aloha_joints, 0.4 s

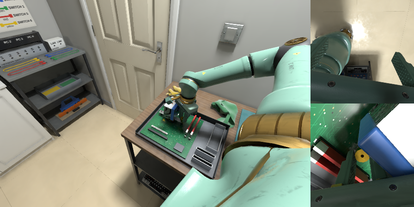R joints -36 98 13 114 -117 71 -63, 345 -453 64, 0 0 -100, 95 -30 0, 22. L joints 53 127 -63 127 127 -80 -64, 222 520 218, 0 0 -100, 100 0 0, 110. Torso joints 343. Base. Head -43 43. Camera 125 -56 565, 53 -50 -68, -68 -73 0
[0.931, 2.216, -1.099, 2.217, 2.222, -1.399, -1.109, 1.00, -0.633, 1.708, 0.225, 1.982, -2.034, 1.235, -1.093, 0.20, 0.343, 0.000, 0.000, 0.000, -0.752, 0.749]

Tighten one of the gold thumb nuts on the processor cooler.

[0.931, 2.216, -1.100, 2.217, 2.221, -1.398, -1.110, 1.00, -0.677, 1.683, 0.289, 1.984, -2.061, 1.267, -0.198, 0.00, 0.343, 0.000, 0.000, 0.000, -0.751, 0.749]
